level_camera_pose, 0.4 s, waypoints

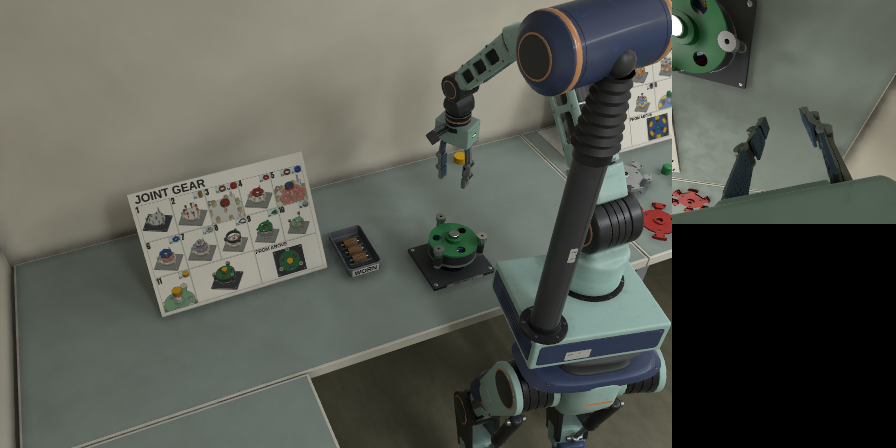R 284 1094 1391, 5 100 5, -77 0 63, 56. Base. Camera 1224, -2 67 74, 100 2 0
R571774598505600505423500563056 B500500500

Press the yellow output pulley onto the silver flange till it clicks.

R577776623502599510403500523056
